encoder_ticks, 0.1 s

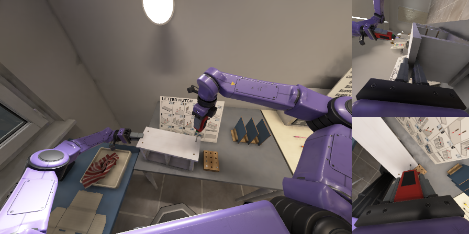R joints 113 54 79 115 69 111 -13, 444 -185 338, 1 1 -100, 60 -80 0, 46. L joints 77 28 50 48 61 -108 -7, 531 119 164, -24 -97 0, 0 0 -100, 16. Torso joints 842. Base. Head -10 48. Camera 127 -14 756, 66 -12 -74, -17 -98 0
3334,2659,2952,3356,2839,3309,1901,46,2918,2366,2618,2597,2741,814,1969,16,842,0,0,2048,1933,2595

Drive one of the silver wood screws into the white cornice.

3330,2660,2950,3357,2836,3305,1904,36,2915,2364,2618,2592,2741,811,1970,0,842,0,0,2048,1934,2595
